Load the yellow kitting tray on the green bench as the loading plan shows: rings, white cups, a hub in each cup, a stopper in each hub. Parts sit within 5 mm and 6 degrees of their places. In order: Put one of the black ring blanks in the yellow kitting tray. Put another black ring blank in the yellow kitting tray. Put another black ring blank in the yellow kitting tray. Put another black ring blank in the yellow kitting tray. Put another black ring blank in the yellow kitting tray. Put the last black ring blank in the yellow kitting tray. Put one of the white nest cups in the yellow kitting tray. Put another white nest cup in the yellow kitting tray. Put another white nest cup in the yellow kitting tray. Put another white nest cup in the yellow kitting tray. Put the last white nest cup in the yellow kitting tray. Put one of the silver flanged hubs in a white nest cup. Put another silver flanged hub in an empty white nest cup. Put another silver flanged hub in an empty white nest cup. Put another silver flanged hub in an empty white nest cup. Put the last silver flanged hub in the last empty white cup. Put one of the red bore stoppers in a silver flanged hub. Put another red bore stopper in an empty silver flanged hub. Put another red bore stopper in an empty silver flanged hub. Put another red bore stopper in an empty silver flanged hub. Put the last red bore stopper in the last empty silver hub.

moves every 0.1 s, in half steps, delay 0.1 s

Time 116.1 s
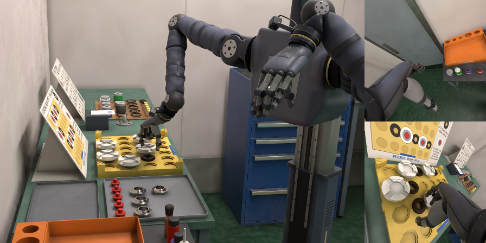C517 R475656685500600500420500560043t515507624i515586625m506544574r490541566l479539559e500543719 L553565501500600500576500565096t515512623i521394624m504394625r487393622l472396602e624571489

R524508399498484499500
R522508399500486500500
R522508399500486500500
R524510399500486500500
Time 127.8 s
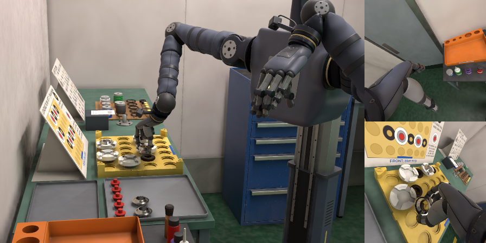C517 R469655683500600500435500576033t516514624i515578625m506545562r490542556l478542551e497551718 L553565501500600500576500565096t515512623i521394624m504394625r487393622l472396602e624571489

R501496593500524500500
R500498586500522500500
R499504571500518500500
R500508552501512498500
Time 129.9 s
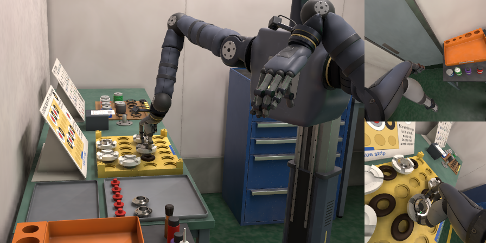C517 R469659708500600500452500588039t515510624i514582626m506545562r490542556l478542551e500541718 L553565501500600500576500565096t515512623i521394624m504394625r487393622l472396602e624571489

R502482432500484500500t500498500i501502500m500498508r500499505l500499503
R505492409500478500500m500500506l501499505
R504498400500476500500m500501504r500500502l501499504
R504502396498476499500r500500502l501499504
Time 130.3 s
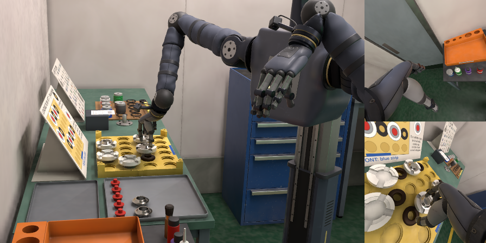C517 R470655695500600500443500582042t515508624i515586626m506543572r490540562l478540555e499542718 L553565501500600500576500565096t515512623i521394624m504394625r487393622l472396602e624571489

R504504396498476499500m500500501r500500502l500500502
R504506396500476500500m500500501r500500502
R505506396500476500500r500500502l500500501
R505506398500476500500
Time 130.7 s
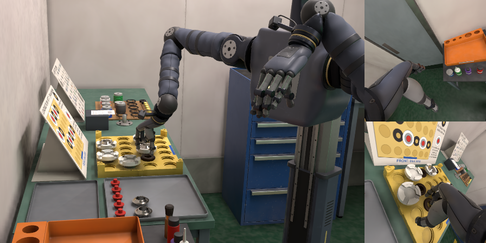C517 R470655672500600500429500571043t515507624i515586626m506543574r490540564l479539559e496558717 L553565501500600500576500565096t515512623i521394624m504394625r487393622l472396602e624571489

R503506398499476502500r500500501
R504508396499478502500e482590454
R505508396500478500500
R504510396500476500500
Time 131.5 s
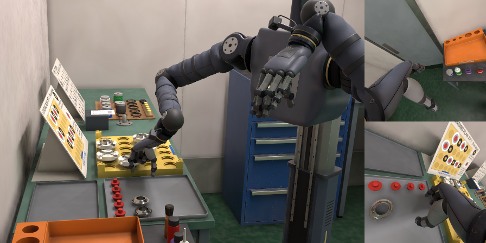C517 R472659627501600500409501541043t515507624i515586626m506544574r490540566l479539560e489594695 L553565501500600500576500565096t515512623i521394624m504394625r487393622l472396602e624571489

R504514411500480500500
R503518430500484500500
R502518451497488501500
R502510475
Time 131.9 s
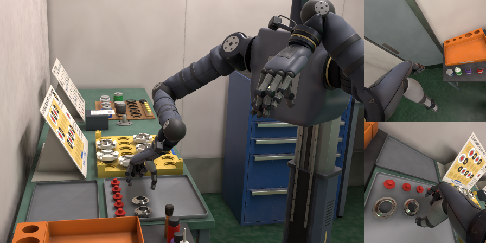C517 R473662608500600501404500527043t515507624i515586626m506544574r490540566l479539560e487603680 L553565501500600500576500565096t515512623i521394624m504394625r487393622l472396602e624571489

R501502492500498500500
R500500500
hold
R499504502
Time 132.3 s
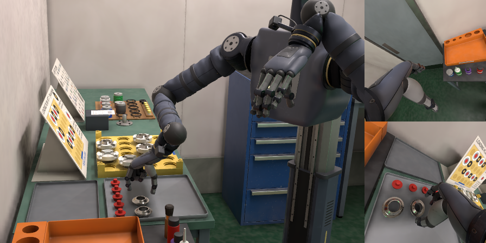C517 R473664604500600500403500524043t515507624i515586626m506544574r490540566l479539560e488605677 L553565501500600500576500565096t515512623i521394624m504394625r487393622l472396602e624571489

R499522502
R499540502
R500540500
R500530500t500504500i500496500
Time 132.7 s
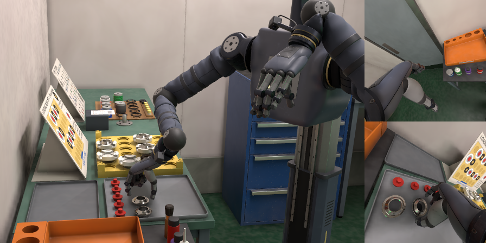C517 R473670605500600501403500524043t515507624i515586626m506544574r490540566l479539560e489606677 L553565501500600500576500565096t515512623i521394624m504394625r487393622l472396602e624571489

R500518500t500512500i500489500
Ri500489500
Rt500501500i500499500
Rt500504499i500496499m500500498r500500499l500500498
Rt500507499i500493499m500500497r500500497l501500497
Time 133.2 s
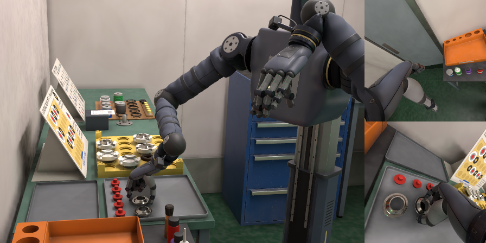C517 R473673604500600500403500524034t515513625i515580626m506544574r490540566l479539560e490608677 L553565501500600500576500565096t515512623i521394624m504394625r487393622l472396602e624571489

Rm500500497
R500500500t500509499i501490499m500500497r500500497l501501497
R500498500m500500497r500500497
R500484500m500500497l500500498
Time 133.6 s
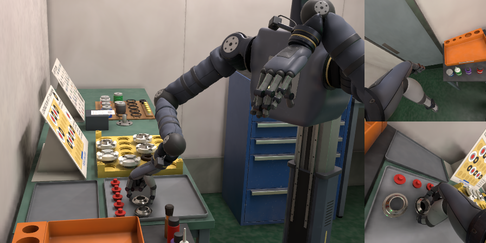C517 R473673604500600500403500524033t515514624i515579625m506544571r490540563l479539557e490608677 L553565501500600500576500565096t515512623i521394624m504394625r487393622l472396602e624571489

R498470504m500500497r500500497l500500498e490484509
R488464525498502499500e487470527
R475464550498506499500m500500497r500501497l500501498e489460547
R466470573500510500500
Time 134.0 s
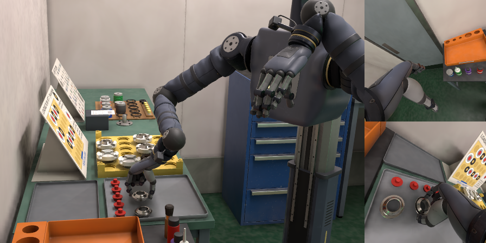C517 R471668607500600500403500525032t515514624i515579625m506544567r490540559l479540554e488605680 L553565501500600500576500565096t515512623i521394624m504394625r487393622l472396602e624571489

R459478585500512500500m500500497l500501498
R457482590500512500500m500501498r500501499
R457482590500512500500
R457482590500512500500
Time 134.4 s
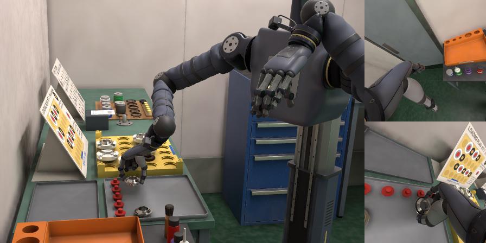C517 R463663624500600500406500533032t515514624i515579625m506544563r490541557l478541552e488594694 L553565501500600500576500565096t515512623i521394624m504394625r487393622l472396602e624571489

R455482590500512500500r499501499l500501499
R455484590502512501500
R457486590502512501500
R457486590500512500500
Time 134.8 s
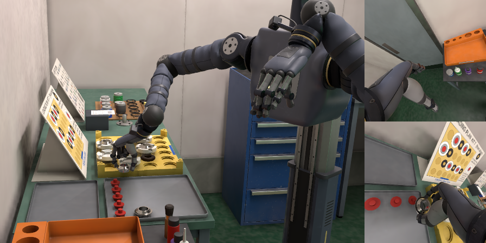C517 R453659644500600500409500541033t515514624i515579625m506545563r490542556l478542551e490579707 L553565501500600500576500565096t515512623i521394624m504394625r487393622l472396602e624571489

R456486592500512500500
R455486590500512500500
R455488590500512500500
R458488587500512500500
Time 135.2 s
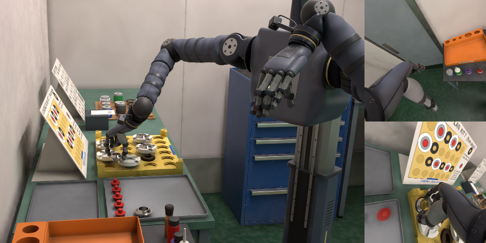C517 R444657664500600500413500550033t515514624i515579625m506545563r490542556l478542551e493565714 L553565501500600500576500565096t515512623i521394624m504394625r487393622l472396602e624571489

R463492580500510500500
R469498565500508500500
R477504547502506501500
R488504525
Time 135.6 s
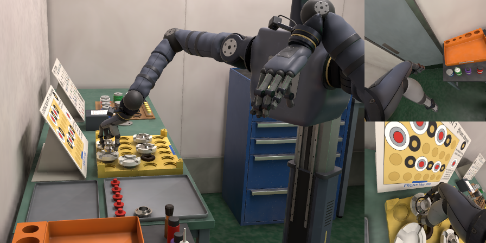C517 R435655681500600499417501556033t515514624i515579625m506545563r490542556l478542551e496556717 L553565501500600500576500565096t515512623i521394624m504394625r487393622l472396602e624571489

hold
hold
hold
hold
R501510498500498500500
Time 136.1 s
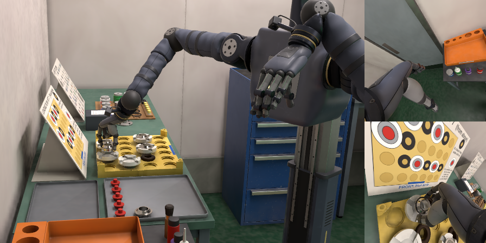C517 R434656685500600500418500557033t515514624i515579625m506545563r490542556l478542551e496556717 L553565501500600500576500565096t515512623i521394624m504394625r487393622l472396602e624571489

R499524497500496500500
R498526499
R500520500
R502514501
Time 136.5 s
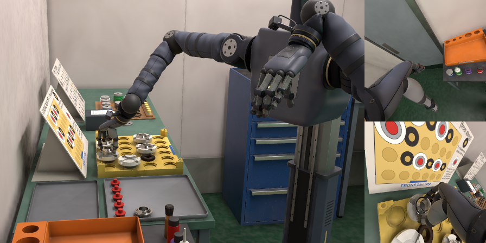C517 R434660684500600500417500556033t515514624i515579625m506545563r490542556l478542551e495559716 L553565501500600500576500565096t515512623i521394624m504394625r487393622l472396602e624571489

R500510500t501507500i501493500r500501500
Rt500502500i500498500
R500498500t500499500i500501500r500499500
R502492501t500498500i500502500r500499500
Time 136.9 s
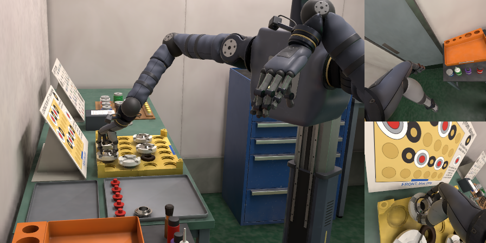C517 R434662684500600500417500556033t515514624i515579626m506545563r490543556l478542551e495561716 L553565501500600500576500565096t515512623i521394624m504394625r487393622l472396602e624571489

R503486499t500497500i500503500
R501474498t500495500i500504500
R502466494i500504500m500499505r500500503l500498504
R516470466498496499500t500498500m500498507r500499503l501497504
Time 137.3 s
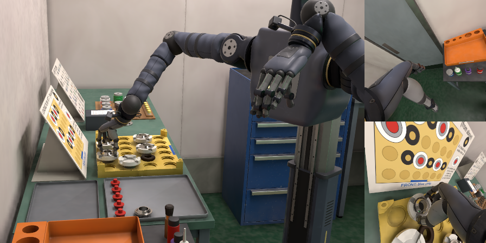C517 R434659684500600500417500556038t515510624i515583626m506545563r490542556l478542551e495558716 L553565501500600500576500565096t515512623i521394624m504394625r487393622l472396602e624571489

R530482432498492499500t500498500i500502500m500499507r500499507l500499504
R537492414500490500500t500499500m500500506l500500502
R541500404500488500500r500500504l500500502
R542502403500488500500r500500502
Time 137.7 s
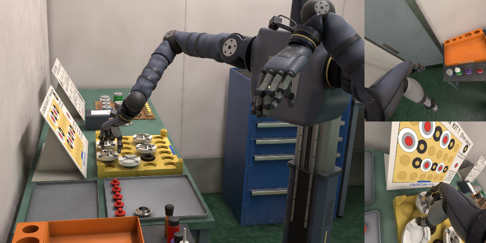C517 R439655672500600500414500551042t515508624i515586626m506543571r490540563l478540555e495560716 L553565501500600500576500565096t515512623i521394624m504394625r487393622l472396602e624571489

R544504403500488500500m500500501r500500502l501500502e482558471
R544504401500488500500
R542504401500490500500l500500502
R544508403500490500500r500500501
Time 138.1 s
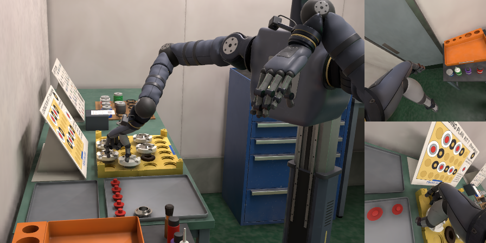C517 R448655650500600500410500543042t515507624i515586626m506543574r490541565l479540557e491572710 L553565501500600500576500565096t515512623i521394624m504394625r487393622l472396602e624571489

R542508403500488500500l500500501
R544508403500488500500
R544508403500488500500
R544508403500488500500l501499501e490560425
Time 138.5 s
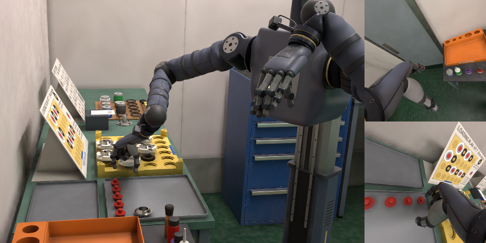C517 R458657629500600500407500536042t515507624i515586626m506543574r490541566l478540559e488589698 L553565501500600500576500565096t515512623i521394624m504394625r487393622l472396602e624571489

R542508401500490500500e490554418
R542510401500490500500e496552414
R544514403500488500500e500548414
R541514409500488500500e505540418
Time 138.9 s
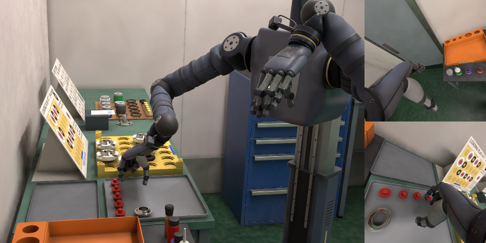C517 R467659607500600500404500528042t515507624i515586626m506543574r490540566l479539560e486601680 L553565501500600500576500565096t515512623i521394624m504394625r487393622l472396602e624571489

R538514418500490500500e509534424
R529516434498492499500e510526439
R521518453498494499500e509518456
R512512477
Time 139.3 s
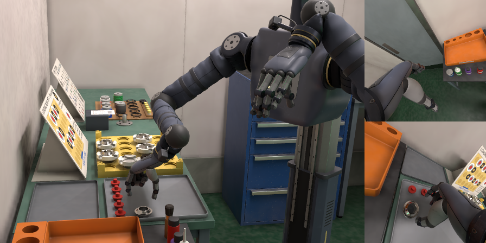C517 R475662589500600500402500520042t515507624i515586626m506543574r490540566l479539560e487609664 L553565501500600500576500565096t515512623i521394624m504394625r487393622l472396602e624571489

R505504493
hold
hold
R499522502
